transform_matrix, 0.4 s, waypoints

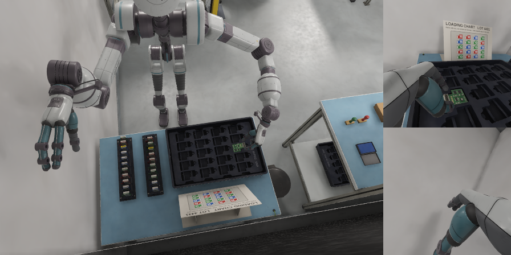R 930 -234 904, 81 0 -59, 59 -1 81, 119, tips 21 -14 152, 30 130 154, 6 130 154. L 629 501 70, 7 -61 -79, -99 -12 1, 19, tips 21 -31 153, 23 -87 155, 9 -55 80. Base. Camera 1155 101 1582, -40 3 -92, 5 100 2
right matrix: 0.000 0.585 0.811 0.930 1.000 -0.006 0.004 -0.234 0.007 0.811 -0.585 0.904; gripper: 0.119; thumb: 0.021 -0.014 0.152; index: 0.030 0.130 0.154; middle: 0.006 0.130 0.154
left matrix: 0.102 -0.992 0.068 0.629 -0.786 -0.123 -0.606 0.501 0.609 0.008 -0.793 0.070; gripper: 0.019; thumb: 0.021 -0.031 0.153; index: 0.023 -0.087 0.155; middle: 0.009 -0.055 0.080
base: 0.000 0.000 0.000

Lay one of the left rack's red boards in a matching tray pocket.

right middle: 0.006 0.130 0.155
left matrix: -0.006 -0.997 0.074 0.622 -0.840 -0.035 -0.542 0.455 0.543 -0.066 -0.837 0.119; gripper: 0.026; thumb: 0.022 -0.026 0.154; index: 0.022 -0.090 0.155; middle: 0.009 -0.055 0.089
